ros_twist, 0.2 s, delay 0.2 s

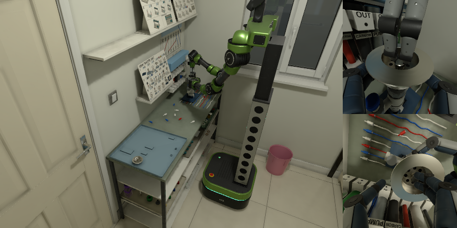R 603 -355 1031, -2 3 -100, -42 91 3, 59, tips 0 -39 146, 12 37 145, -12 38 145. L 584 -321 1000, 62 -74 -26, -76 -65 0, 69, tips 0 42 145, 12 -45 147, -12 -44 147. Base. Camera -169 1647 1980, 37 -74 -56, -89 -45 0

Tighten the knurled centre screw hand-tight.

right_twist: {linear: {x: 0.020, y: 0.000, z: 0.059}, angular: {x: 0.01, y: 0.01, z: 0.50}}
right_gripper: {position: 0.060}
right_thumb: {thumb_x: 0.000, thumb_y: 0.000, thumb_z: 0.000}
right_index: {index_x: 0.000, index_y: -0.001, index_z: 0.007}
right_middle: {middle_x: 0.000, middle_y: 0.000, middle_z: 0.000}
left_twist: {linear: {x: 0.002, y: -0.002, z: -0.002}, angular: {x: 0.00, y: 0.00, z: 0.00}}
left_gripper: {position: 0.054}
left_thumb: {thumb_x: 0.000, thumb_y: 0.000, thumb_z: 0.000}
left_index: {index_x: 0.000, index_y: 0.000, index_z: 0.000}
left_middle: {middle_x: 0.000, middle_y: 0.000, middle_z: 0.000}
cmd_vel: {linear: {x: 0.000, y: 0.000}, angular: {z: 0.00}}
